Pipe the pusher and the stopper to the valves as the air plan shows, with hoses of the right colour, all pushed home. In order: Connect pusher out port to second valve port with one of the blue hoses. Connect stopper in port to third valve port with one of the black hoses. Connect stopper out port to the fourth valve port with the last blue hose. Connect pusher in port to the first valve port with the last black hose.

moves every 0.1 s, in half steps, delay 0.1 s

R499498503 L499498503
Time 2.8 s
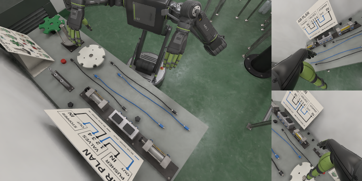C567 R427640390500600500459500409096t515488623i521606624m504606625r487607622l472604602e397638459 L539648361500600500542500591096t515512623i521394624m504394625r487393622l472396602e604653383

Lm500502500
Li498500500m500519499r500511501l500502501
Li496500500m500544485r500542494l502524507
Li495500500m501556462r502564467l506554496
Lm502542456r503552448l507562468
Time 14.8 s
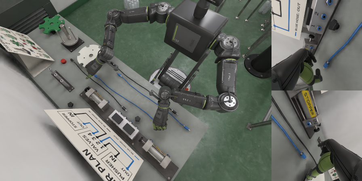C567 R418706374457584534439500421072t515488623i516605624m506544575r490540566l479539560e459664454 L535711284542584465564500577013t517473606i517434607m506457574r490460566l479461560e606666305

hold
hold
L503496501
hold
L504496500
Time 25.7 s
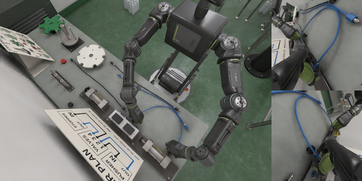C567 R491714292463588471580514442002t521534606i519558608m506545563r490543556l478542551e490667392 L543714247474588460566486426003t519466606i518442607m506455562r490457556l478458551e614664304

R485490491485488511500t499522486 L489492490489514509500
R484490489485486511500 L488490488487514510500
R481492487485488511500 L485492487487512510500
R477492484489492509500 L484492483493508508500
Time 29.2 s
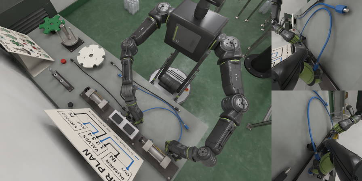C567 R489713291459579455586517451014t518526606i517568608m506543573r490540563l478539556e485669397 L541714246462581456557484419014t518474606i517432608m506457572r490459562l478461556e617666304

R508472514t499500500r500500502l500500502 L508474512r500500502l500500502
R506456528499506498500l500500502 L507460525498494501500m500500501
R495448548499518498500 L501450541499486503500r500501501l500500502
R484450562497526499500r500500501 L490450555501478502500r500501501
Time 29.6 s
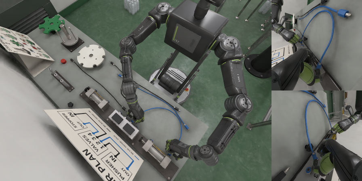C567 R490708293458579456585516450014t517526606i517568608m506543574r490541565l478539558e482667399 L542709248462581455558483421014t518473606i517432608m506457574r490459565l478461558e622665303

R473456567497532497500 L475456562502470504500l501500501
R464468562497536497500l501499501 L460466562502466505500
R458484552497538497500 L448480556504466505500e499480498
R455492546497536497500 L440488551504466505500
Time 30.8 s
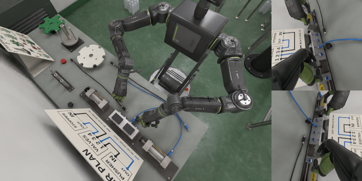C567 R461697329440580494519507402014t517526606i517568608m506543574r490541566l479539560e463661429 L508696283495581442598493483014t518473606i517432608m506457574r490460566l479461559e607656304

R452492544497536497500 L439490549502466505500
R452492544497536497500 L438494552502466504500
R452492544497536499500 L437502555502466504500e401496538
R452492545497536499500 L436518557500468504500e407502542
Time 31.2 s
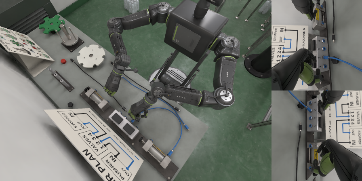C567 R451696338442581506495504400014t517526606i517568608m506543574r490541566l479539560e462661433 L497695293506582444600496506014t518473606i517432608m506457574r490460566l479461559e593656308

R452492545497536499500 L438538558500474504500
R449494547497536499500e496492515 L443552558502478504500
R448504550497536499500 L448554554502480504500
R446518555497534499500 L457546546499484503500
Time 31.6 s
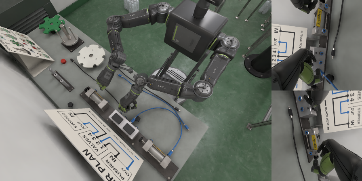C567 R440695349446582520468502405014t517526606i517568608m506543574r490541566l479539560e461661437 L483703306516583447596499527014t518473606i517432608m506457574r490460566l479461559e573658319

R445538562497532499500 L468534536499488503500
R444548565497528499500 L481518522501492502500
R445552564499526498500 L495506509
R453544556499522498500
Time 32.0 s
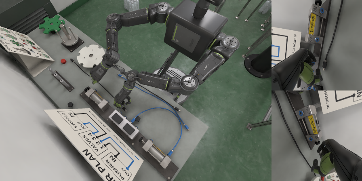C567 R427703363454583530446501416014t517526606i517568608m506543574r490541566l479539560e460664445 L475711314520584449593500537014t518473606i517432608m506457574r490460566l479461559e563663329

R466532542498516501500e499506522
R481518526498510501500
R494504511
R502498504500502500500
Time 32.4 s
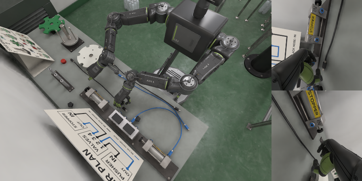C567 R419711373459584535435500424014t517526606i517568608m506543574r490541566l479539560e459666451 L475711314520584449593500537014t518473606i517432608m506457574r490460566l479461559e563663329

hold
hold
R502498499
hold
L504498498
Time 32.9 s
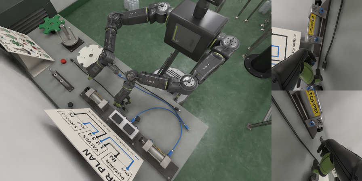C567 R419711373459584536435500424014t517526606i517568608m506543574r490541566l479539560e460666451 L475711314520584449593500537014t518473606i517432608m506457574r490460566l479461559e563663329

L505498498
hold
hold
hold
L503514497
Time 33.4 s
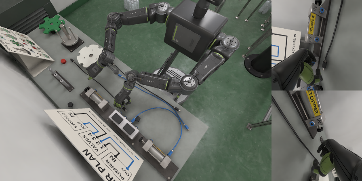C567 R419711373459584536435500424014t517526606i517568608m506543574r490541566l479539560e460666451 L475712314520584449593500537014t518473606i517432608m506457574r490460566l479461559e563664329

L502530490
L502536490
L502534495
L502530499
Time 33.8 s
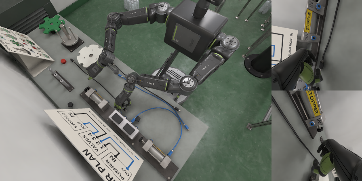C567 R419711373459584536435500424014t517526606i517568608m506543574r490541566l479539560e460666451 L475717312520584449593500537014t518473606i517432608m506457574r490460566l479461559e563667329

L503524501
L503512501
hold
hold
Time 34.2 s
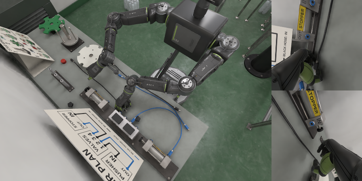C567 R419711373459584536435500424014t517526606i517568608m506543574r490541566l479539560e460666451 L475722312520584449593500537014t518473606i517432608m506457574r490460566l479461559e563670330

Lt500495500i500505500
hold
hold
Li501505500
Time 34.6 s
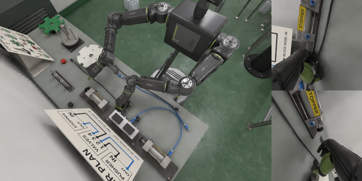C567 R419711373459584536435500424014t517526606i517568608m506543574r490541566l479539560e460666451 L475722312520584449593500537008t517470606i518436608m506457574r490460566l479461559e563670330

Lt500500499i501503499
Lt501491495i502511494m500500498r500500498l500500498
Lt502483491i503517490m500500497r500500497
Lt502482491m500500497l501500497
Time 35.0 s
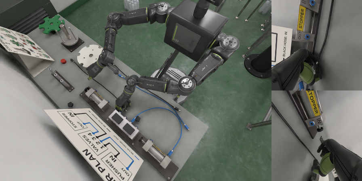C567 R419711373459584536435500424014t517526606i517568608m506543574r490541566l479539560e460666451 L475723312520584449593500537003t518467605i519441605m506457572r490460564l479461558e563670330

Lt502485493i502511496m500500497r500500497
L503500501t501488495i499510497m500500497r500500497l501499498
Lt502486493i499512495m500500497l500500498
Lt503484491i500515493m500500497r500500497l500500498
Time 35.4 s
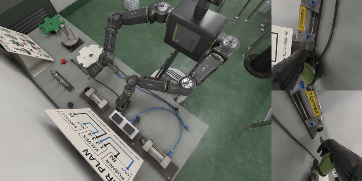C567 R419711373459584536435500424014t517526606i517568608m506543574r490541566l479539560e460666451 L475723312520584449593500537002t517466606i519441606m506457569r490460561l479460555e563670330

Li503515492m500500497l500500498
Lm500500497r500499497l500499498
Lt503482489i504517490m500500497l500499498
Lt503481488i504517489
L504488500t503479487i504520488m500499498r499499498l500499499
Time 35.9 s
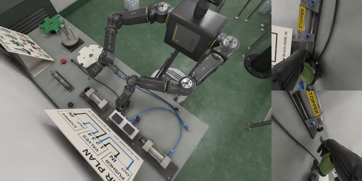C567 R419711373459584536435500424014t517526606i517568608m506543574r490541566l479539560e460666451 L475723312520584449593500537002t518466605i518441607m506457565r491459558l479460553e563670330

L509468500498496501500l500499499
L521450497495490498500t502482490i503516491
L541442493489482496500t501487493i502512494m500499498r500499498l500499498
L561446484489474494500t501490495i501509496
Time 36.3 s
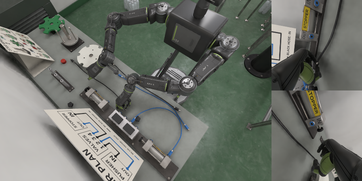C567 R419711373459584536435500424014t517526606i517568608m506543574r490541566l479539560e460666451 L477717312522583449592500540002t518465606i519442607m506456563r490458556l478459551e563667329

L576454475490472493500t501489494i501510495m500499499r500498499l500499499
L586464466492474493500t501486493i502512494l500500501e535480467
L589474458493474494500t502484491i503514492m500500501r500499501e543484463
L591484453497478497500t502482489i503516491e552490459
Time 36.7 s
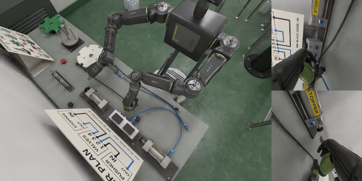C567 R419711373459584536435500424014t517526606i517568608m506543574r490541566l479539560e460666451 L492707307536578448583500556003t518466606i518442607m506455562r490457555l478458550e569662322

L589492449499482498500t503480488i504518489e560494458
L587494445499484498500t503478486i504520487e563496461
L587500444499484498500t503480488i504518489e563498465
L583500445500486500500t502484491i503514492m500500499r500500499l500500499
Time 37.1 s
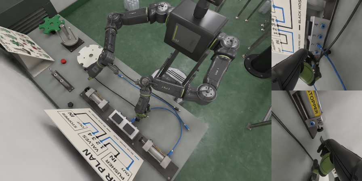C567 R419711373459584536435500424014t517526606i517568608m506543574r490541566l479539560e460666451 L512705295544576452574500568002t518466606i519442607m506455562r490457556l478458551e582661313

L581500446502488499500t501489494i502510495
L569500454502490499500t501490495i502509496
L552500466500492500500l501500500
L533498481500494500500m500500501
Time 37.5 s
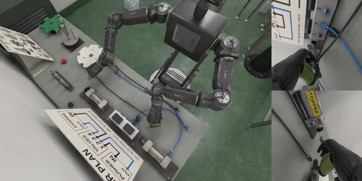C567 R419711373459584536435500424014t517526606i517568608m506543574r490541566l479539560e459667451 L530706283548577457567500575003t518466606i519442607m506455561r490457555l477458550e599661306

L515498493
hold
hold
hold
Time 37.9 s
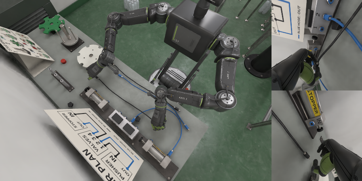C567 R419711373459584536435500424014t517526606i517568608m506543574r490541566l479539560e460667451 L533706281549577458565500576003t518466606i519442608m506455562r490457555l478458550e601661306

R507514501501496502500
R509532500501494502500
R507538501500494500500
R506534499
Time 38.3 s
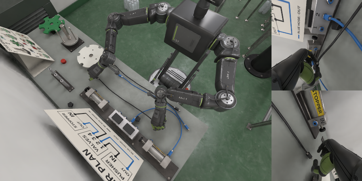C567 R419715373458584535436500423014t517526606i517568608m506543574r490541566l479539560e460668452 L533706281549576458565500576003t518466606i519442608m506455562r490457555l478458550e601661306

R504530500500498500500
R502524499
R503514501
R503502501
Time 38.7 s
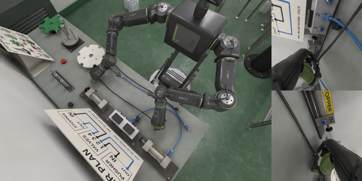C567 R420722373458584534438501422014t517526606i517568608m506543574r490541566l479539560e460671452 L533706281549576458565500576003t518466606i519442608m506455562r490457555l478458550e601661306

hold
hold
Rt501505500i501495500
hold
R503500501
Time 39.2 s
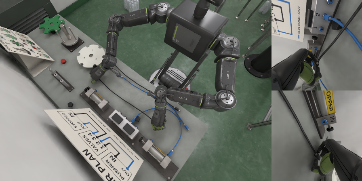C567 R420723373457584534438500422011t517528606i518565607m506543574r490541566l479539560e460671452 L533706281549576458565500576003t518466606i519442608m506455562r490457555l478458550e601661306

Rt500502500i500496501
Ri500496501
Rt500502500i500496500
Rt500501499i500497499
Rt501510494i502490494m500500498r500500497l500500498
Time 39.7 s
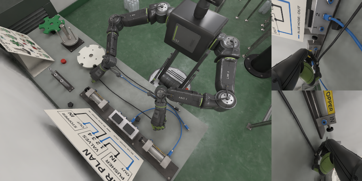C567 R420723373457584534438500422006t517531607i518561608m506543574r490541566l479539560e460671452 L533706281549576458565500576003t518466606i519442608m506455562r490457555l478458550e600661306

Rt503518490i504483489m500500497
Rt503520489i504482488m500500497l501500497
R503498501t503521489i504481489m500500497r500500497l501501497
Ri504481489m500500497
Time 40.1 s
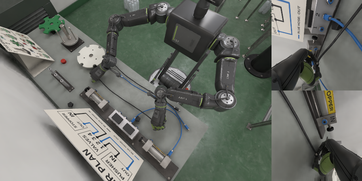C567 R420723373458584534438500422002t518534605i518559606m507543571r490540564l479539558e460672452 L533706281549576458565500576003t518466606i519442608m506455562r490457555l478458550e600661306

Rm500500497r500500497l500500497
R502488499m500500497r500500497l500500498 L502498499500502500500
R502468499501498502500 L498498501
R499452498502490504500t501518489i504482489m500500497r499501497l500501498 L494494501499510498500
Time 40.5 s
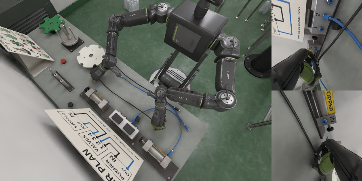C567 R420722373458584534438501422002t519534606i518559607m507544567r491540560l479539554e460671452 L533706281549576458566500576003t518466606i519442608m506455562r490457555l478458550e601661306

R495448498503480503500t500514492i503486492m500500497l500501498 L489492500500522496500
R495452498505472502500t500510495i502490495r500501497l500501498 L485492500501528493500
R494456496506468504500t500508496i502491495m500501498r500501498l500501498 L480492500501532493500e504488498
R497462493506466504500 L477492502501534493500e504486498
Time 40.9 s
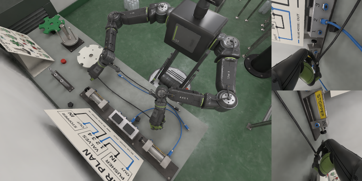C567 R419712372452582530449502414002t518534606i518559607m507544564r490541557l479540552e460667455 L530705281545575452575497566003t518466606i519442608m506455562r490457555l478458550e602660305

R498466490506466504500m500501499r499501499l500501499 L476492504501534493500
R501472488505468502500t500511494i502489494r499502499 L475492507502534495500
R503476488505468502500t500509495i501491495 L471494509502534495500
R507482486503466501500r500501500 L469496509503534497500t502487493i501511494r500500501l500500501
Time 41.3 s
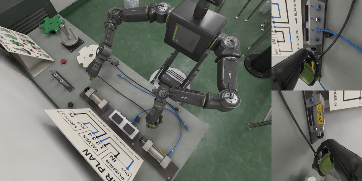C567 R417705369442579519476506403003t518534606i519559607m507545563r490543555l478542550e459663459 L522703282534573441591491541003t518466606i519442608m506455562r490457555l478458550e603657305

R509490485502466499500 L466496513503532497500t502488494i501510495
R509494485504468498500t500511494i502489494 L467496515505532496500t502486493i502512494
R511496484504468498500t501513493i503487493e499492498 L466498517507534497500t502490495i502509496
R513498481503466497500t501515491i503485491e499488498 L464498518507534497500t502487493i502511494
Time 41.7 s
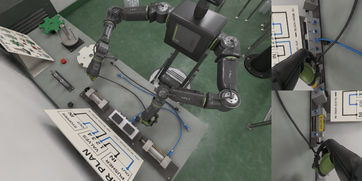C567 R418703366439579508498508400003t518534606i518559607m507545563r490543556l478542550e459663461 L515703284523573436597487520003t519466606i518442607m506455562r490457556l478458551e602657305

R515498480503468497500t501513493i502487492e499494494 L465498520507534497500t503485492i503513493
R517498479505468496500t502515492i500485491 L464498523507532497500t502483490i503515491
R520498480504468494500i501486491 L464496523510532498500t502481489i504517490
R521496479504468494500t501511495i501489494m500501499 L463496525511532495500t502479487i504519488
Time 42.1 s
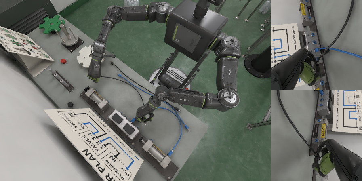C567 R422703360442581493526511404002t518534606i519558607m507545563r490543556l478542550e459661459 L505703289507577436598483491002t520466606i519442607m506455562r490457556l478458551e600656306

R523496479506468493500t500510495i502490495 L462498528511532495500t502478486i504519487
R523496479506468493500 L460498529511532495500e471494509
R525498478506468495500t501512493i503488493 L461498531510532493500
R527498477508468494500t501511494i502489493 L462496532510532493500
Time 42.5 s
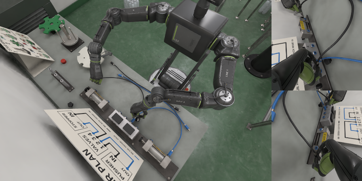C567 R427703355449584483550513414003t518534606i519559607m507546562r490543556l478542550e459662453 L495703295496582443592480465002t520465606i518442607m506455562r490457556l478458551e593655308

R529498476507470492500t501508496i500491495 L461500535513532494500
R525508478506472493500 L467508528511530495500
R515524485505476496500m500499501 L479524516506524495500
R507536490504482498500 L489536505505518496500
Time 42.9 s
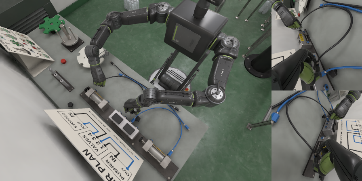C567 R431705350457588478566514426003t518534606i519559607m507546562r490543556l478542550e459663447 L487704302488586451581480446002t520465606i518442607m506455562r490457556l478458551e586657311

R502540495502486499500 L496540500504514498500
R501528497502490499500 L499530498503510501500
Lt501483490i503517490r499500499
R504498500 Lt501487493i503513493m500500499r499499498l500500499
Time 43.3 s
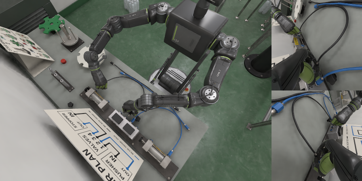C567 R432713348461589475575514435003t518534606i519559607m507545563r490543556l478542550e460667442 L485713303485588455574480436002t520465606i518442607m506455562r490457556l478458551e583663313

Lt500491495i502509495
Lr500500499
Li502509495r500500501
hold
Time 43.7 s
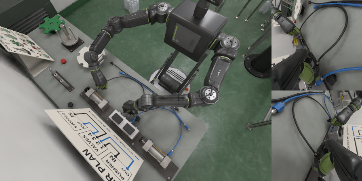C567 R432713348461589475575514435003t518534606i519559607m507545563r490543556l478542550e460667442 L485713303484588455574480436003t519466606i519442607m506455562r489456555l477458550e583663313

R505496498 L503498501
hold
hold
L503498501499500498500
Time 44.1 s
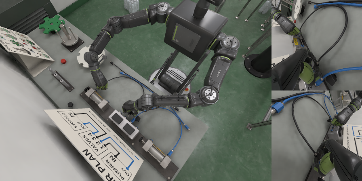C567 R432713348461589475575514435003t518534606i519559607m507545563r490543556l478542550e460667442 L485713302484588455574480436003t519466606i519442607m506455562r490456556l477458550e583663313

hold
hold
R503498501500498500500 L503498501499504503500
R503500501500496500500 L503500501499510503500
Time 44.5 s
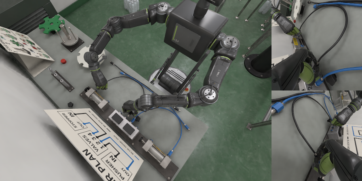C567 R432713348461589475575514435003t518534606i519559607m507545563r490543556l478542550e460667442 L485713303485588454574479436003t519466606i519442607m506455562r490456556l477458550e583663313

R503500503500496500500 L503500501500514500500
R502500504502494499500 L502500504500516500500
R502500504 L502500504500514500500
R503500501500496500500 L503500501500510500500
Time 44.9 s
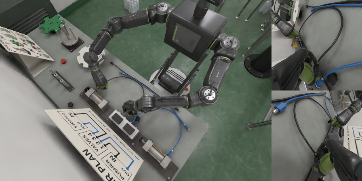C567 R432714348463589474577514438003t518534606i519559607m507545563r490543556l478542550e461667441 L484713303479587456567480428003t519466606i519442607m506455562r490456556l477458550e583664313

hold
hold
hold
R501496497502500499500 L501498497500502500500
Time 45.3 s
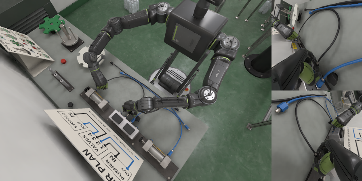C567 R432714348463589473578514439003t518534606i519559607m507545563r490543556l478542550e461667441 L484713303478587457564479426003t519466606i519442607m506455562r490456556l477458550e583665313

R499496494 L498498495
R497496493502502499500 L497500493
R497494493 L498498495
R498494495 L498496495
